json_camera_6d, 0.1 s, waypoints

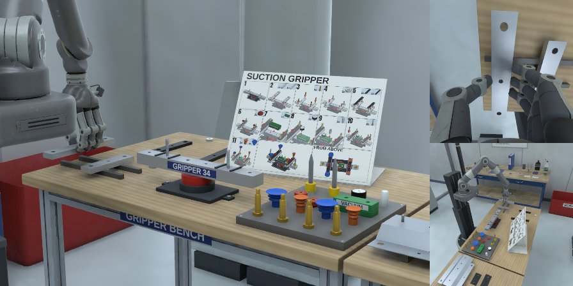R -393 -1 2089, 1 97 24, 79 14 -60, 34, tips 0 -30 176, 30 27 178, 0 27 178, -30 27 178. Base. Camera 555, -1 -97 -24
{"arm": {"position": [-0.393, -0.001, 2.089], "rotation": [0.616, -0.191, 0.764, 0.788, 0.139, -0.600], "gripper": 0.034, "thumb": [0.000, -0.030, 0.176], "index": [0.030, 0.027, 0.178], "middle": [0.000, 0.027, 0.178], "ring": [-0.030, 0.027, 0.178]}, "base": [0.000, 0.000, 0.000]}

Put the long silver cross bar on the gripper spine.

{"arm": {"position": [-0.335, -0.030, 2.035], "rotation": [0.617, -0.189, 0.764, 0.787, 0.140, -0.601], "gripper": 0.020, "thumb": [0.000, -0.006, 0.167], "index": [0.030, 0.015, 0.174], "middle": [0.000, 0.015, 0.174], "ring": [-0.030, 0.015, 0.174]}, "base": [0.000, 0.000, 0.001]}
